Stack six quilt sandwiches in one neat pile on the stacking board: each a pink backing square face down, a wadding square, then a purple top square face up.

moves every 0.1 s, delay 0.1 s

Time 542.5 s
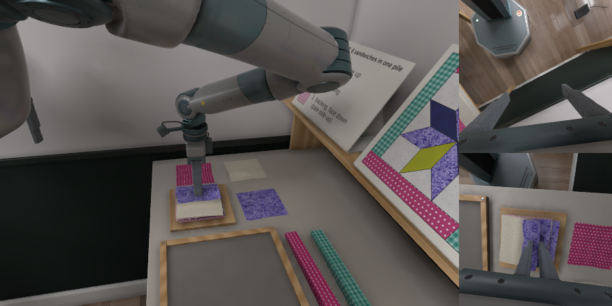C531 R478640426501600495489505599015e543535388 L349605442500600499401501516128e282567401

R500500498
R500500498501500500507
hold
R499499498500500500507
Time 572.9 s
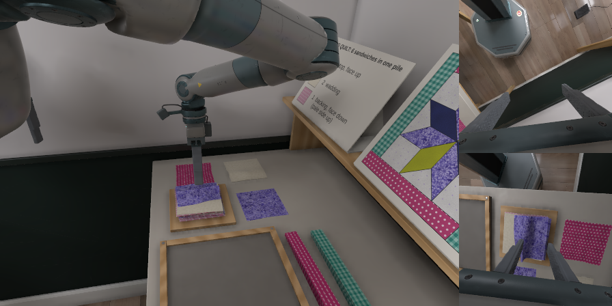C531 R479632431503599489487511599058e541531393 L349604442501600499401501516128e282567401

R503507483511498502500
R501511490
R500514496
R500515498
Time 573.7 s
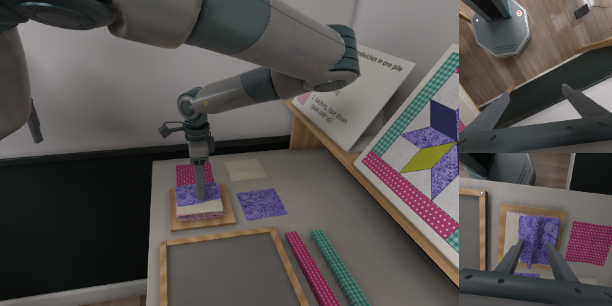C531 R480640427501600499485501599058e544534388 L350604442500600499401501516128e282568401

hold
R499501499
hold
hold
hold
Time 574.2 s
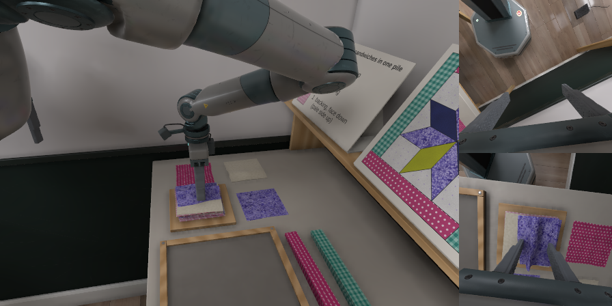C531 R480640427501600499485501599058e544534388 L350605442500600499401501516128e282568401

R499500500
R499501501
R499502501
R499503501
hold
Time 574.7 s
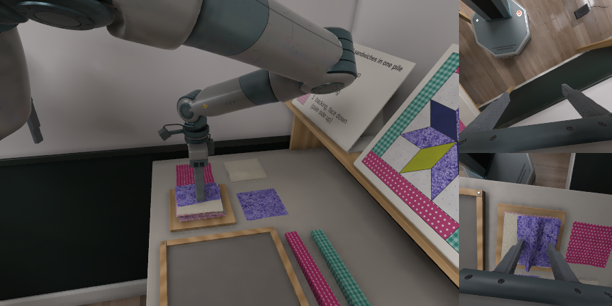C531 R479641428501600499485501599058e543535388 L350605442500600499401501516128e282568401

R500502499
hold
R500501499
R500501499
R500501499500500500503
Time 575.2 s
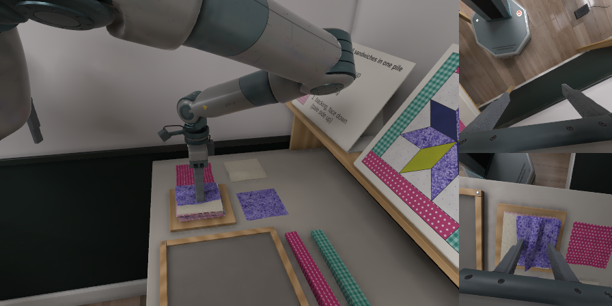C531 R479642428501600499485501599058e543535388 L350605442500600499401501516128e282568401

R500501498
hold
R501500497
R501500496501500500505
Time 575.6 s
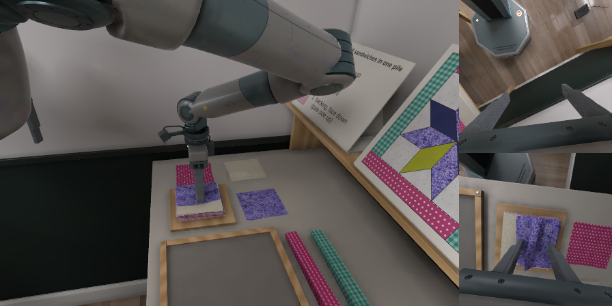C531 R479642427501600499485501599061e543535388 L349605442500600499401501516128e282568401

hold
R501499496
hold
R500500497500500500505
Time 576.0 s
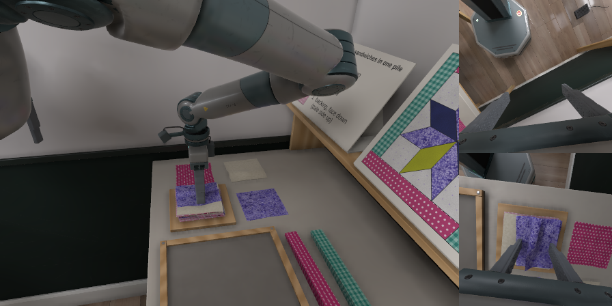C531 R480642427501600500485500599066e544535387 L349605442500600499401501516128e282568401

R500500497
R500500497500500500503
R500500497
R500500497
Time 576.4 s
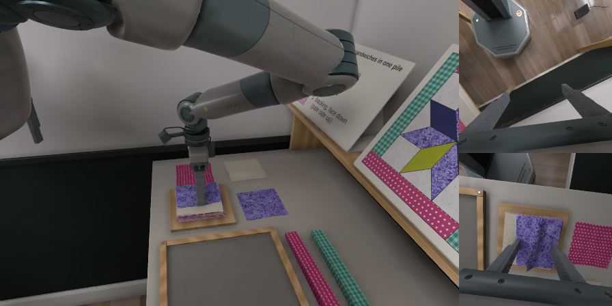C531 R480642426501600500485500599074e544535387 L349605442500600499401501516128e282568401

R500500497
R500500496
hold
R500500498500500500506
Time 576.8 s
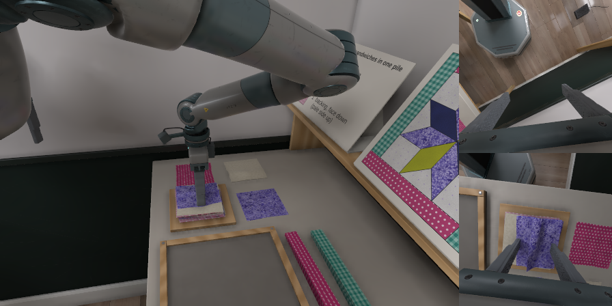C531 R480642425501600500485500599074e544535386 L350605442500600499401501516128e282568401

hold
R500500499500500500495
hold
hold
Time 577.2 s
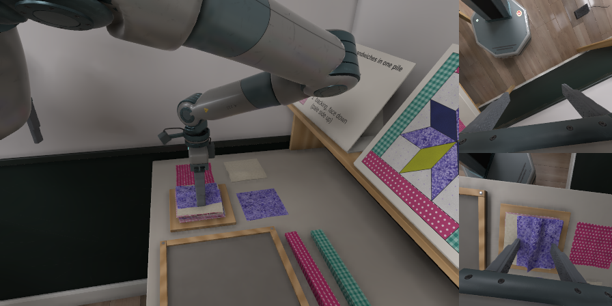C531 R480642425501600500485501599075e544535386 L350605442500600499401501516128e282568401

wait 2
R500499499497500500500
R500497499494500499505
R500497500494500499500
R500498500496500499495
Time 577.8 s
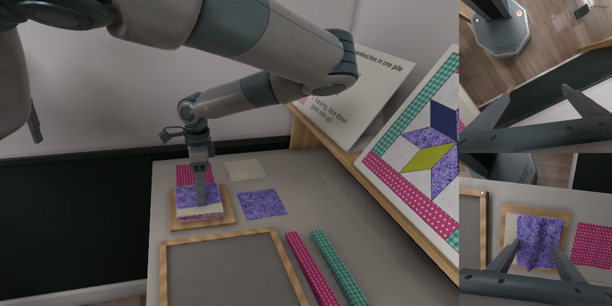C531 R480642425502600495485505599080e543535388 L350605442500600499401501516128e282568401

R500499500498500500490
R500499500499500500500
R500499501
R499499501499500500497
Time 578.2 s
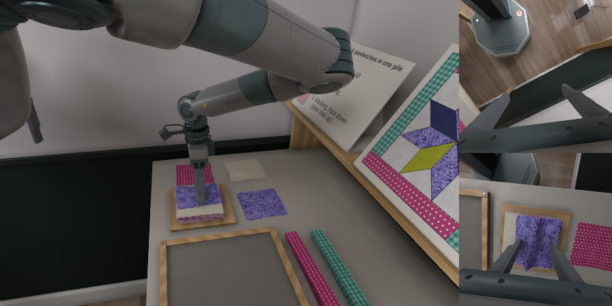C531 R480641425502600493485507599070e543535389 L350604442500600499401501516128e282568401

R499499502
R499500502499500500497
R500500502
R500500502
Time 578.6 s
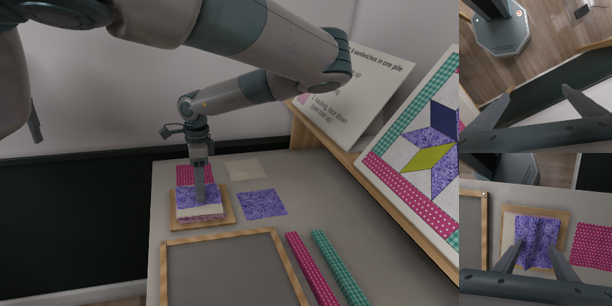C531 R480642426502600492485508599064e542535390 L350605442500600499401501516128e282568401

R500501501502500500500
R500501501505500500500
hold
R500501499503500500503
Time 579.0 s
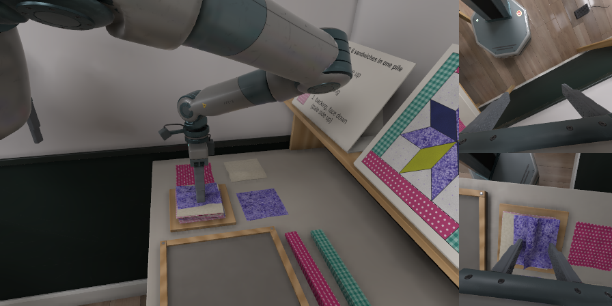C531 R480642427502600496485505599064e543535389 L350605442500600499401501516128e282568401

hold
R500500498501500500503
hold
R500499497
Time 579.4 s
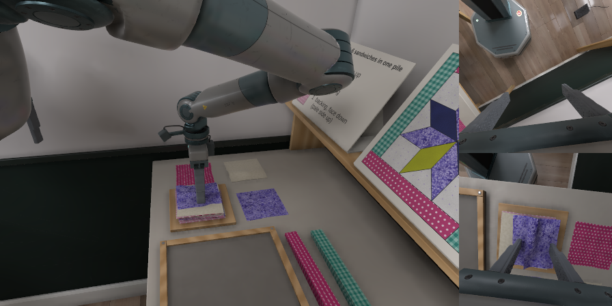C531 R480642427502600497485503599068e543535388 L349605442500600499401501516128e282568401

hold
R500500497500500500504
hold
R499499497
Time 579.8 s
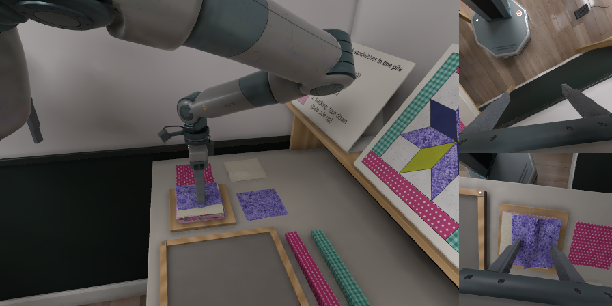C531 R480642426502600497485503599072e543535388 L350605442500600499401501516128e282568401

R500499497
R500500497500500500504
R500500497
R500500497
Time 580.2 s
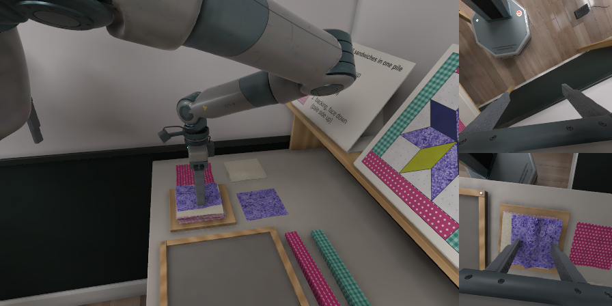C531 R480642426502600497485503599076e543535388 L350605442500600499401501516128e282568401

R500499497
R500499497
R500499497
R500499498500500501505
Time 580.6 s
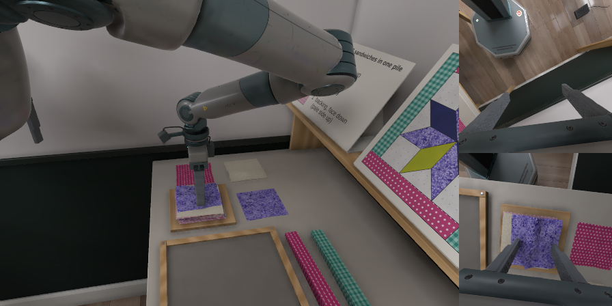C531 R480642425502600497485503599076e544535387 L350605442500600499401501516128e282568401

hold
hold
R500500499500500500496
hold
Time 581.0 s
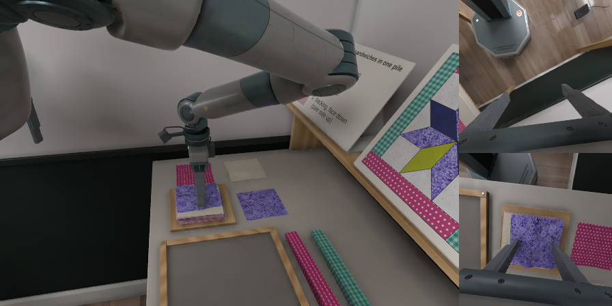C531 R480642425501600497485503599077e544535387 L350605442500600499401501516128e282568401

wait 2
R500499499
hold
R500499499501500500504
hold
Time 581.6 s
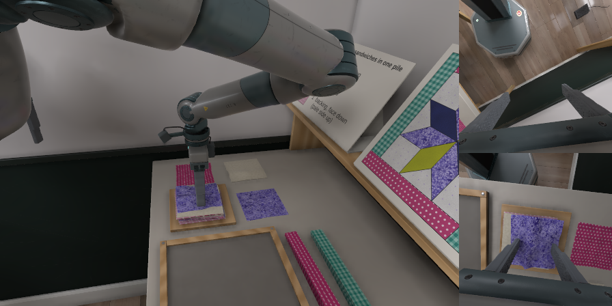C531 R480642425501600497485503599081e544535387 L350605442500600499401501516128e282568401

R500499499500500500496
hold
hold
hold
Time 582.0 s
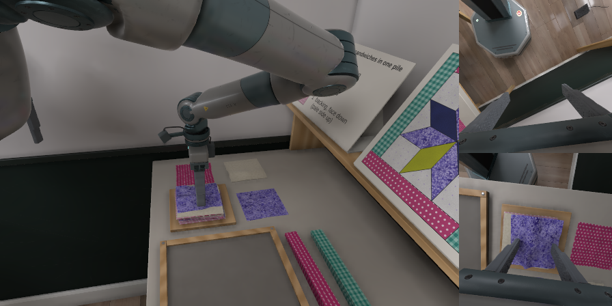C531 R480642425501600497485503599077e544535387 L350605442500600499401501516128e282568401

R500498500502500500500
R500497500504500500500
R499497499504500501500
R499498499503500501495
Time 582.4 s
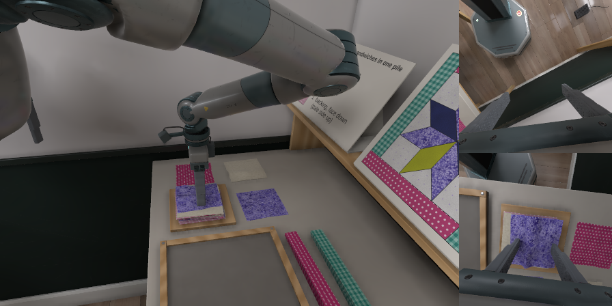C531 R480641425501600500485500599077e545535386 L350605442500600499401501516128e282568401

R500499498
R501499497501500500495
R501499496
R500499495500500499495
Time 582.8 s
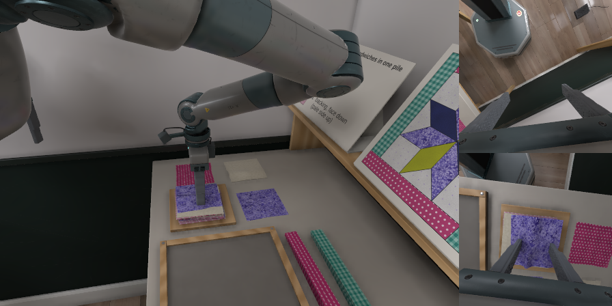C531 R480641425500600501485499599067e545535385 L350605442500600499401501516128e282568401

R500499495
R500499495500500500495
R501499495
R501499495500500500495
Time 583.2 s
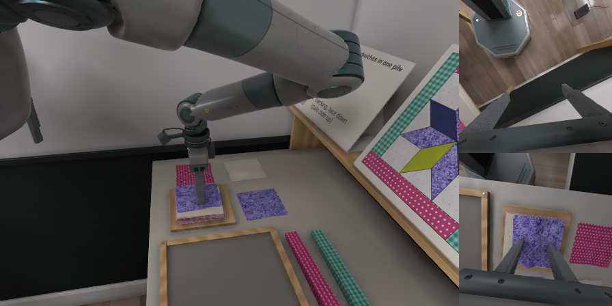C531 R480641423501600501485499599057e546535384 L350605442500600499401501516128e282568401

R501499495
R501499495500500500495
R501499495
R500499495500500500495
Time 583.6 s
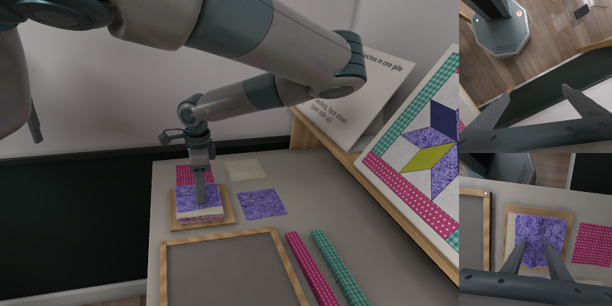C531 R481641422501600501485499599047e546535383 L350605442500600499401501516128e282568401

R500500495
R500500495500500500495
R501500495
R501499496
